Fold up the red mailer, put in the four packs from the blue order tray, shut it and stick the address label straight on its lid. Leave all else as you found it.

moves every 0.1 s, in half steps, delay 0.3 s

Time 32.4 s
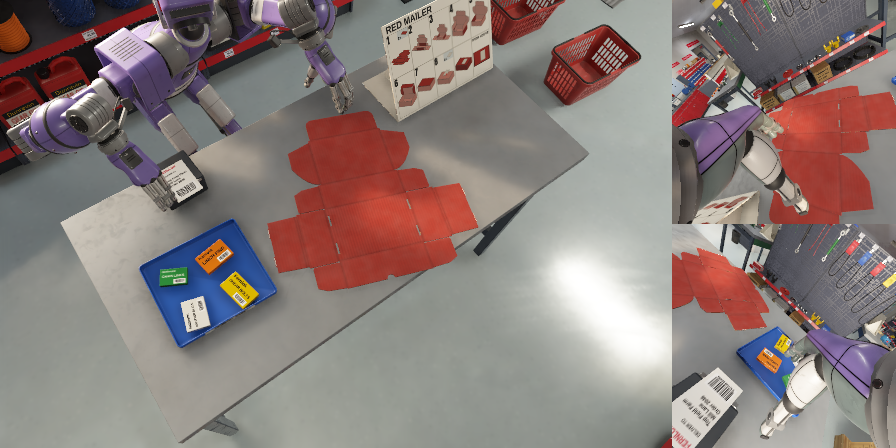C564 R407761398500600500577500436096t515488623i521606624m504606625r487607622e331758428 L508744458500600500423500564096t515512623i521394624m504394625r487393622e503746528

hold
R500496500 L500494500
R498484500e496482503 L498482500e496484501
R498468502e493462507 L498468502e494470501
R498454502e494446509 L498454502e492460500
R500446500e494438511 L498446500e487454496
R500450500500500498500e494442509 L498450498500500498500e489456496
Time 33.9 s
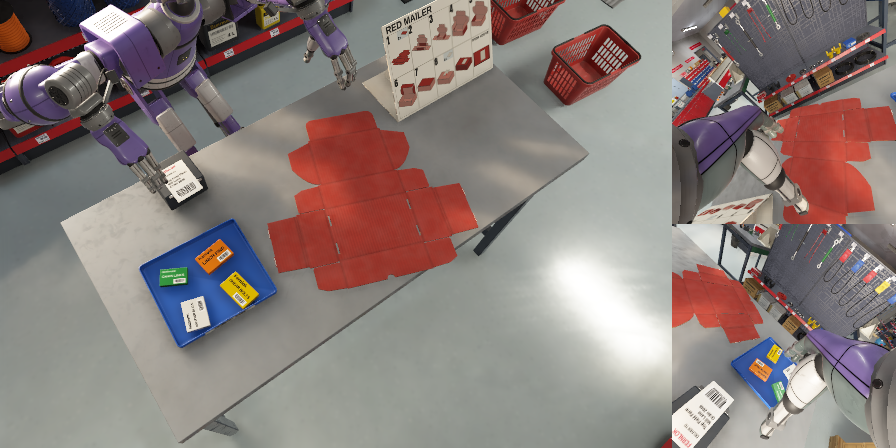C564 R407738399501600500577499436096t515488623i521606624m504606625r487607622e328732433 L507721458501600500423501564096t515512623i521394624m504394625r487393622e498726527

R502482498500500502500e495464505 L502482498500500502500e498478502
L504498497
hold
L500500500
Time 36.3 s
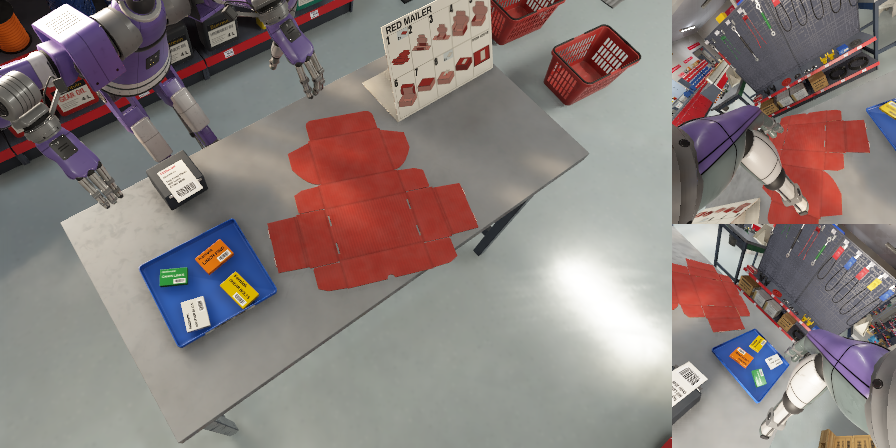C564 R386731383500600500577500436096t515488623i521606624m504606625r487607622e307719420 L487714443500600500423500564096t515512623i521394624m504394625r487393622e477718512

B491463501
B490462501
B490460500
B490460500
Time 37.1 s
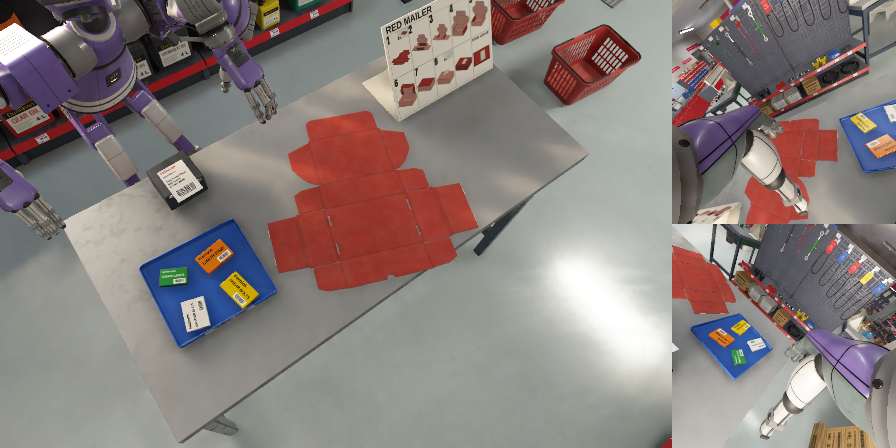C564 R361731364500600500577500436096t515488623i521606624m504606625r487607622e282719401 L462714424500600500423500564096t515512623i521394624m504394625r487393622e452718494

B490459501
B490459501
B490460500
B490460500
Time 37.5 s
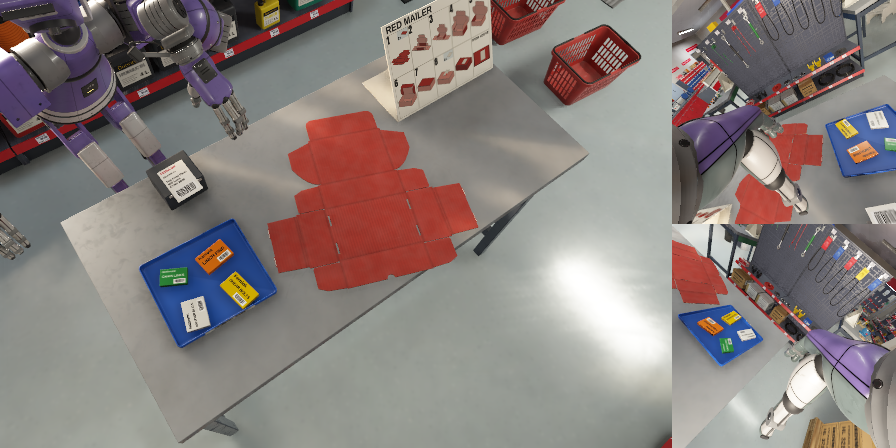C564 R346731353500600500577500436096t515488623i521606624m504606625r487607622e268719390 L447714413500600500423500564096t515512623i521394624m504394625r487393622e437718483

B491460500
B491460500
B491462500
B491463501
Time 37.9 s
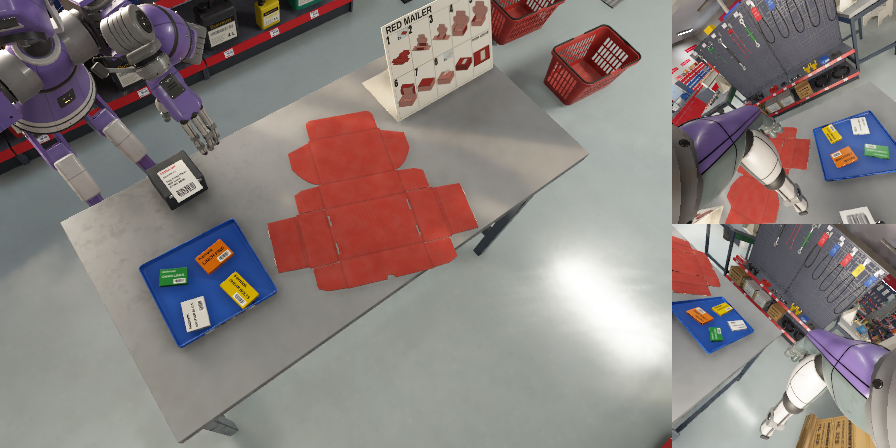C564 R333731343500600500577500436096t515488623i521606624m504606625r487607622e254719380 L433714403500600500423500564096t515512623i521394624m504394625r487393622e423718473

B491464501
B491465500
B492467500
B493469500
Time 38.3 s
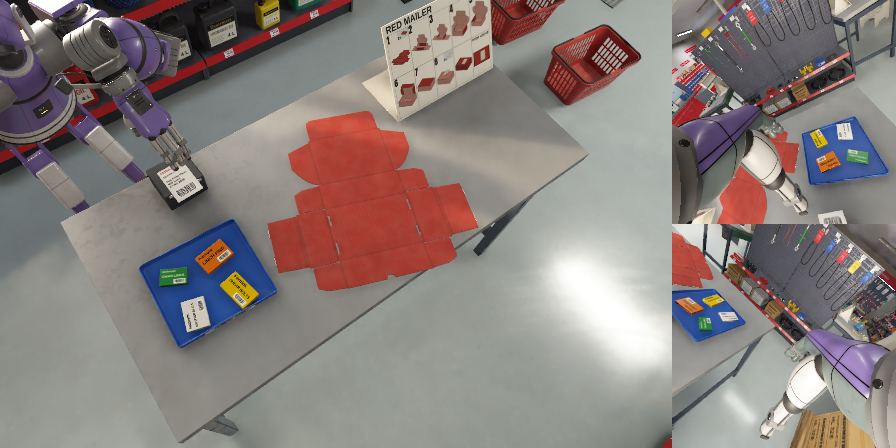C564 R320731333500600500577500437096t515488623i521606624m504606625r487607622e241719370 L420714393500600500423500563096t515512623i521394624m504394625r487393622e410718463

B493471500
B493473500
B493474500
B494476501
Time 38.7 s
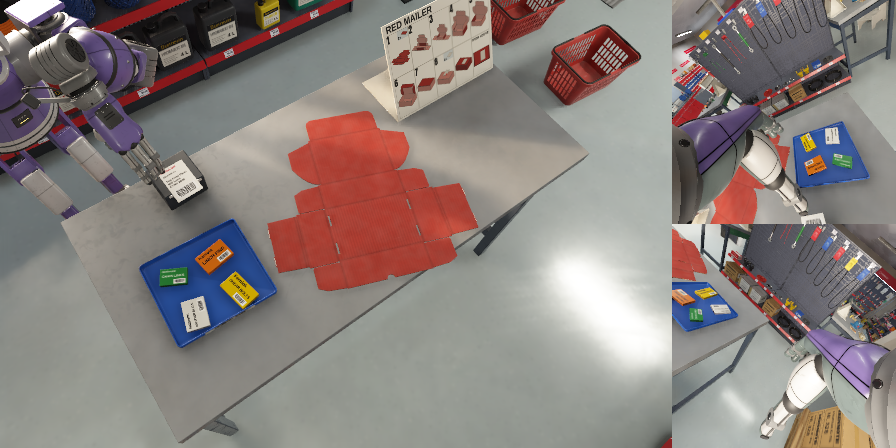C564 R308731324500600500577500437096t515488623i521606624m504606625r487607622e229719361 L409714384500600500423500563096t515512623i521394624m504394625r487393622e398718454

B495478500
B496481500
B496483500
B496485500
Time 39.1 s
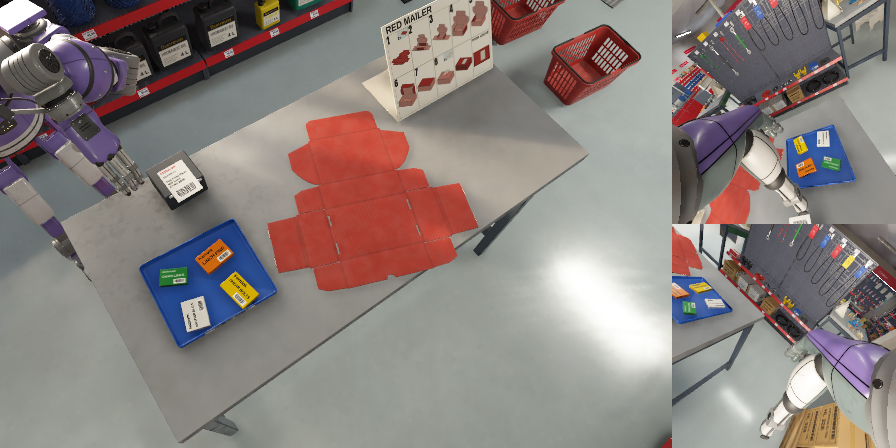C564 R299731317500600500577500437096t515488623i521606624m504606625r487607622e220719354 L400713378500600500423500563096t515512623i521394624m504394625r487393622e389718447

B497487500
B498490500
B498493500
B499496500
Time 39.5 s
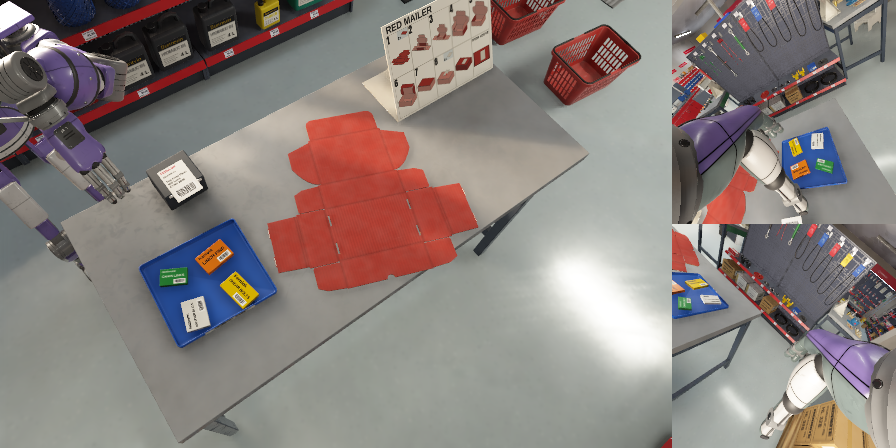C564 R294731313500600500577500437096t515488623i521606624m504606625r487607622e214719349 L394714374500600500423500563096t515512623i521394624m504394625r487393622e383718442

B499498501
B500498503
B500495507
B499490513
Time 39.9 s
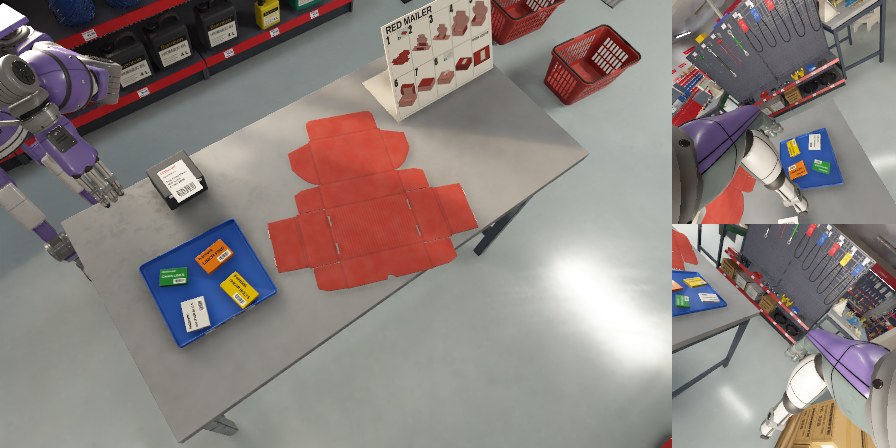C564 R291731311500600500577500437096t515488623i521606624m504606625r487607622e211719347 L392713372500600500423500563096t515512623i521394624m504394625r487393622e380718440

B499485520
B499481526
B499476532
B499473537
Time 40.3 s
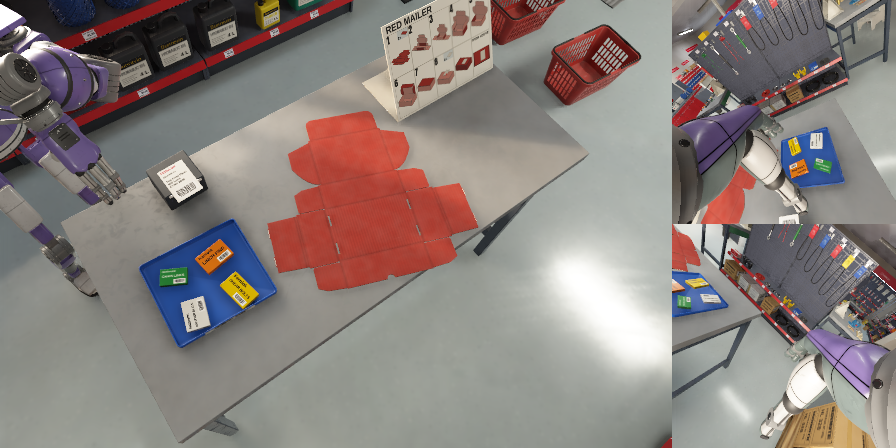C564 R294731310500600500579500439096t515488623i521606624m504606625r487607622e212719344 L393714373500600500421500561096t515512623i521394624m504394625r487393622e379718441

B499470540
B498468544
B498465548
B499464550
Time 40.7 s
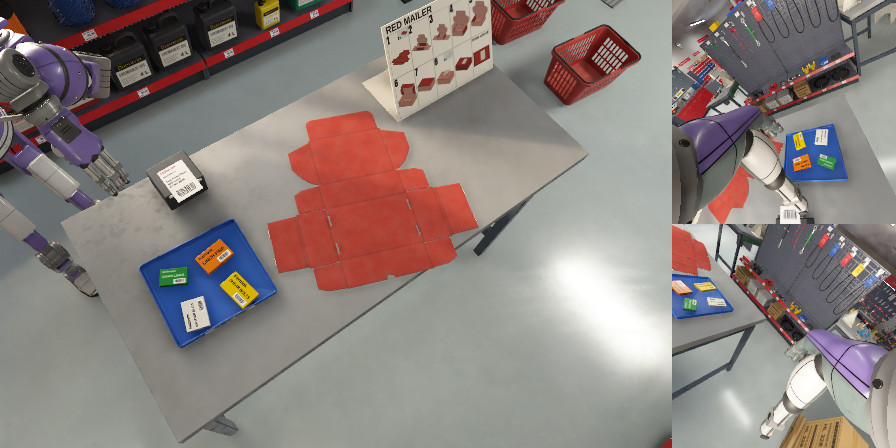C564 R301731305500600500585500447096t515488623i521606624m504606625r487607622e216719332 L393714377500600500415500553096t515512623i521394624m504394625r487393622e374718444

B499462552
B499462552
B499461553
B499462553
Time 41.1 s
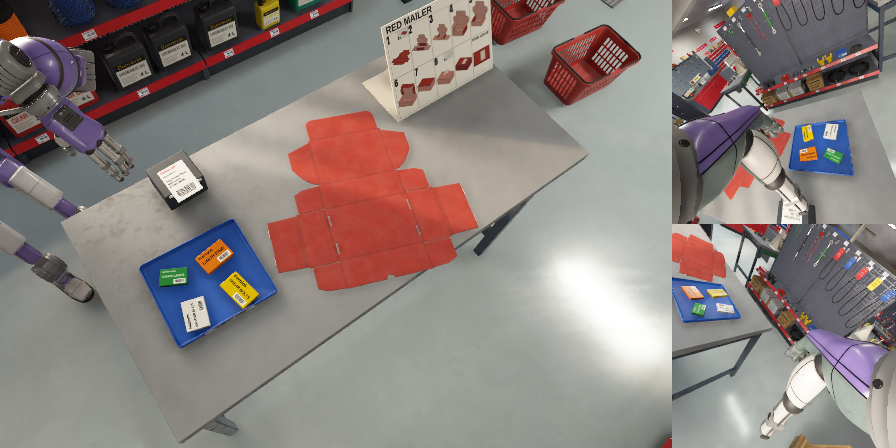C564 R312731299500600500591500459096t515488623i521606624m504606625r487607622e224719314 L393713384500600500409500541096t515512623i521394624m504394625r487393622e365718447

B499463551
B499464550
B499466547
B499469543
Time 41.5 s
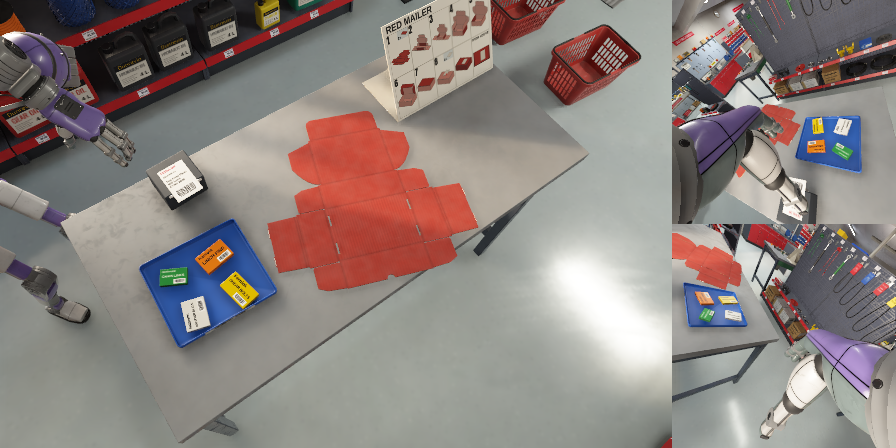C564 R326731294500600500597500474096t515488623i521606624m504606625r487607622e236719296 L393713391500600500403500526096t515512623i521394624m504394625r487393622e355718448

B499471539
B499475535
B499478530
B499483524
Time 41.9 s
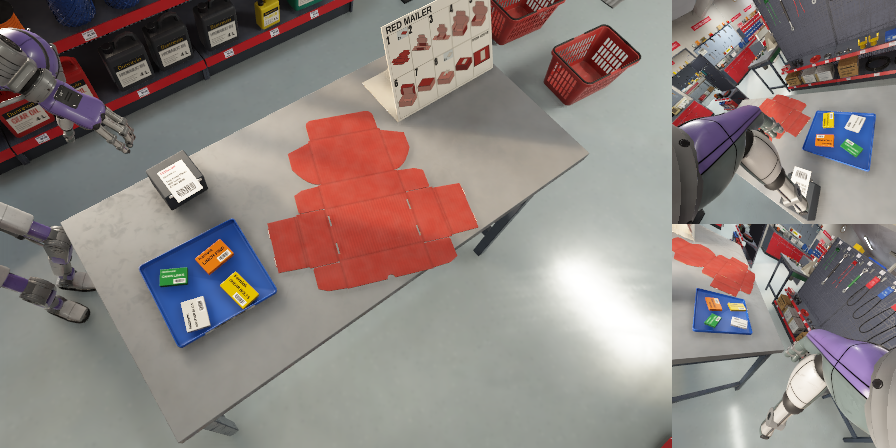C564 R338731292500600500599500487096t515488623i521606624m504606625r487607622e250719281 L391714397500600500401500513096t515512623i521394624m504394625r487393622e346718449

B499487518
B499492512
B499496506
hold
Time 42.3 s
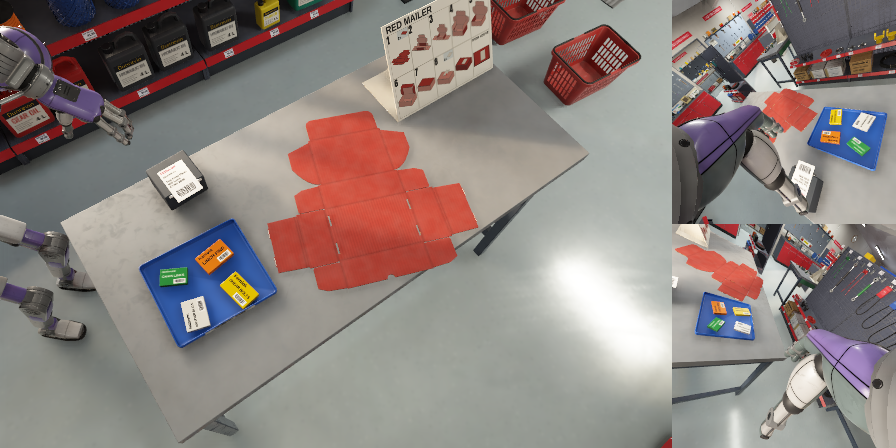C564 R346731291500600500600500496096t515488623i521606624m504606625r487607622e259719272 L390714400500600500400500504096t515512623i521394624m504394625r487393622e340718448

hold
hold
hold
hold
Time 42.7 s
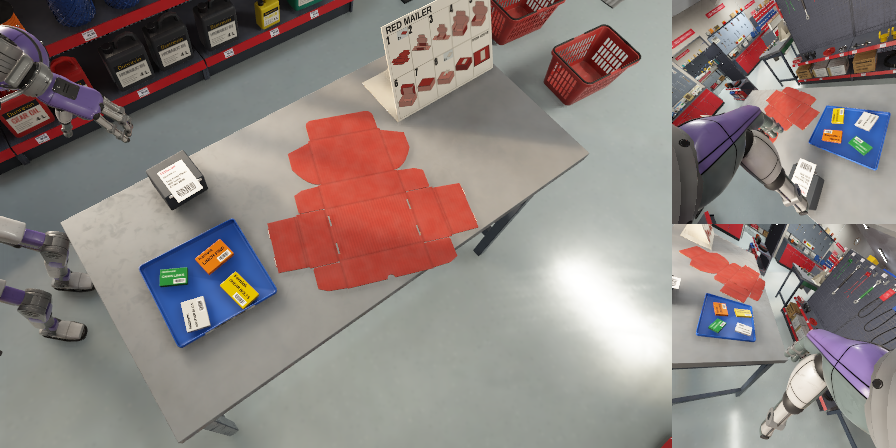C564 R347731292500600500600500497096t515488623i521606624m504606625r487607622e262719271 L390714401500600500400500503096t515512623i521394624m504394625r487393622e339718448

B500498502
B500495506
B500491512
B500486518
B500482524
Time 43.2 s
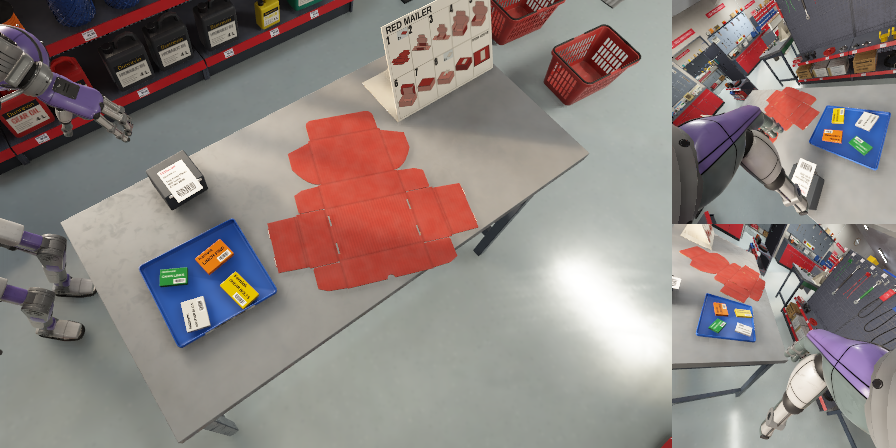C564 R348731292500600500600500498096t515488623i521606624m504606625r487607622e262719270 L390714401500600500400500502096t515512623i521394624m504394625r487393622e338718448

B499478528
B499474533
B500471536
B501468540
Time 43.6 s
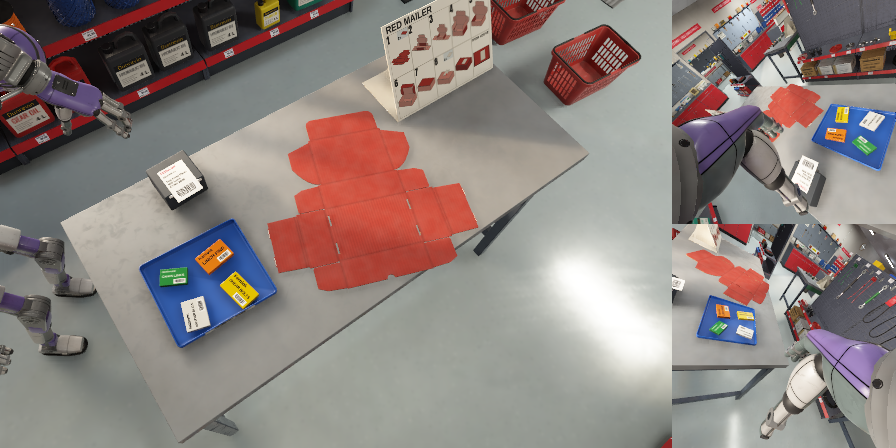C564 R353731292500600500600500503096t515488623i521606624m504606625r487607622e268719266 L389714403500600500400500497096t515512623i521394624m504394625r487393622e336718447

B500466544
B500464547
B500462549
B501462549
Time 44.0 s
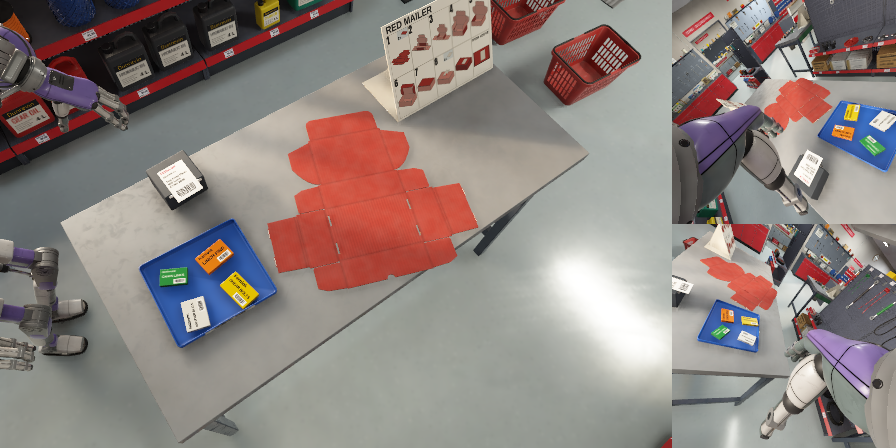C564 R364731292500600500599500514096t515488623i521606624m504606625r487607622e281719257 L387714407500600500401500486096t515512623i521394624m504394625r487393622e330718444

B501462550
B501462550
B500461550
B500462548
